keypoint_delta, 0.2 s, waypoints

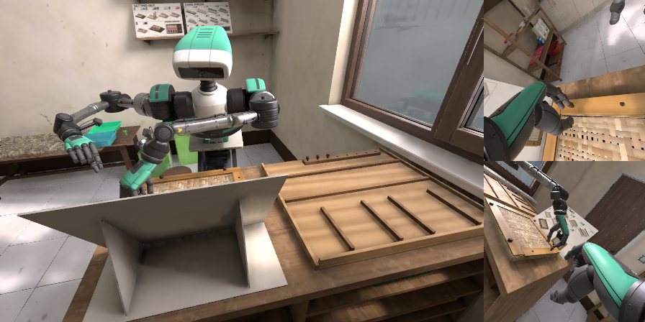R -507 362 632, 36 88 -32, 65 -48 -58, 50, tips 15 2 124, 15 91 125, 6 44 74, -9 40 66, -21 40 59. L -317 410 505, 0 100 -1, 78 0 63, 24, tips 15 -27 124, 24 -66 125, 6 -67 125, -10 -40 66, -21 -39 59. Base. Camera 476, -2 49 87, 100 4 0

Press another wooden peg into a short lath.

R500500500502498497496503502t500500500i500500500m500500500r500500500l500500500 L500512500497500497504501503t500500500i500500500m500500500r499500500l500500500 B500500500
